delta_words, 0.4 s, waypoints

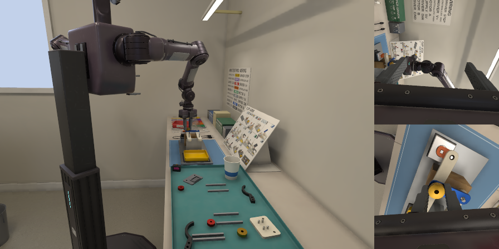R 9 361 1264, 0 100 -1, 82 0 57, 28. L -335 108 1447, 100 0 4, 0 -100 0, 110. Base. Camera 1349, 0 26 97, 100 -2 0

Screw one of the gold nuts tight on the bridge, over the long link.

R right 2 cw 52 close 6 L right 0 B500500500
